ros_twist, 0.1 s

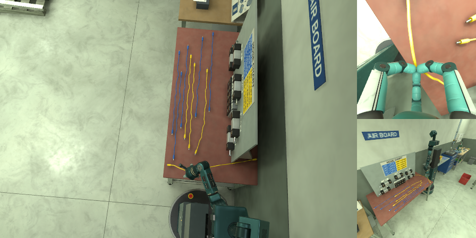R -131 323 84, 0 10 -99, 83 56 6, 3, tips 0 -11 137, 8 5 138, -9 5 138. Base. Camera -256 67 2122, 0 30 -95, 100 8 3

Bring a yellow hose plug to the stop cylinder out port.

twist: {linear: {x: -0.027, y: 0.007, z: -0.034}, angular: {x: 0.00, y: 0.00, z: 0.15}}
gripper: {position: 0.000}
thumb: {thumb_x: 0.000, thumb_y: 0.000, thumb_z: 0.000}
index: {index_x: 0.000, index_y: 0.000, index_z: 0.000}
middle: {middle_x: 0.000, middle_y: 0.000, middle_z: 0.000}
cmd_vel: {linear: {x: 0.000, y: 0.000}, angular: {z: 0.00}}
